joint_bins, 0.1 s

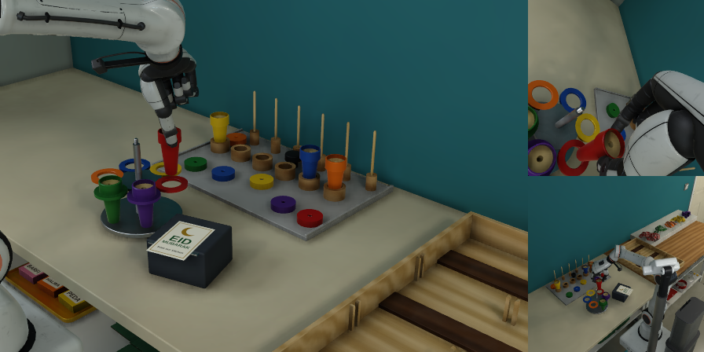R joints 8 -13 116 20 65 -102, 523 56 205, 16 -7 -98, 55 84 3, 22, tips 22 37 176, 22 97 178, 9 64 89, -15 61 79, -31 60 72. Torso joints 426. Base. Camera -351 -1011 779, 66 61 -44, 68 -73 0

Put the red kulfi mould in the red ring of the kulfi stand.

128 129 134 134 122 124 13 128 128 128 128 128 128 128 128 128 128 128 128 128 128 128 128 128 128 128
